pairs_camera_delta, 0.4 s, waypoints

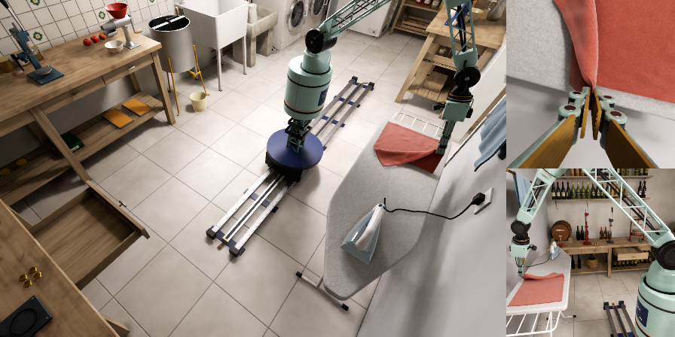R 903 -93 1253, 6 85 52, 57 -45 69, 4. Base. Camera 1864, 2 -65 -76

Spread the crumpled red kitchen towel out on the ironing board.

position x=+53 y=-44 z=+58 rotation rx=-6.7 ry=-3.4 rz=+2.5 grip=-4 | base forward=+0 left=+0 turn_left=+0.0
